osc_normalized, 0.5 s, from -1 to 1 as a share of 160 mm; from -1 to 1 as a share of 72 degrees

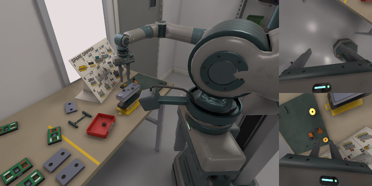R 639 -312 70, 0 0 -100, 90 43 0, 36. L 462 428 276, 0 0 -100, 0 -100 0, 128. Base. Camera 563 588 604, -2 -81 -59, -100 3 -1

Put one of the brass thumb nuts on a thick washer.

[0.002, -0.003, -0.046, 0.002, 0.005, 0.060, 0.43, 0.000, 0.000, 0.000, 0.000, 0.000, 0.000, -1.00, 0.000, 0.000, 0.000]
